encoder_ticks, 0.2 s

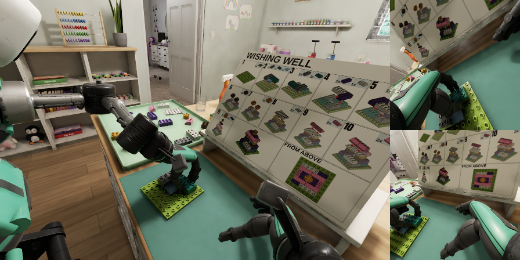R joints 91 108 -83 125 -51 32 -172, 462 -292 64, 0 70 -72, 100 0 0, 96, tips 15 -12 123, 21 106 124, 4 106 125, -13 107 122, -28 104 102. L joints 100 8 -87 110 44 -100 98, 465 -114 29, 4 -2 -100, -100 -1 -4, 26, tips 16 -26 124, 23 -67 125, 6 -67 125, -10 -43 56, -22 -42 51. Torso joints 105. Camera 222 -382 393, 62 62 -48, 72 -70 4
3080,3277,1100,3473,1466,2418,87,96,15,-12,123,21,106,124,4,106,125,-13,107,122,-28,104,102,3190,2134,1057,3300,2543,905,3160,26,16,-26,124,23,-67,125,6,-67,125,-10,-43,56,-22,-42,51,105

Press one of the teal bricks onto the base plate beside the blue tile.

3080,3277,1101,3473,1465,2418,88,96,15,-12,123,21,106,124,4,106,125,-13,107,122,-28,104,102,3191,2137,1058,3303,2545,902,3160,11,19,-57,113,22,-50,120,6,-52,120,-11,-42,56,-22,-42,51,105
